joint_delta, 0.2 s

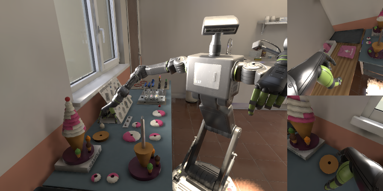R joints 57 68 -73 93 38 -49 94, 561 -422 109, 27 24 -93, 72 -70 3, 70, tips 15 -12 123, 15 104 124, 6 43 74, -10 40 66, -22 39 59. L joints 77 68 -38 101 84 -93 28, 472 352 413, -1 -17 -98, -100 7 0, 27, tips 15 -18 124, 15 -76 125, 6 -43 74, -10 -41 66, -22 -39 60. Torso joints 447. Base. Camera 1046 465 648, -64 -69 -35, -72 69 -4

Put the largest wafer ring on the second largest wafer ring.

R483486499442493535494501t500499500i500502500m500500500l500500500 L500500500500500500500501t500499500i500501500m500500500r500500500l500500500 B500500500
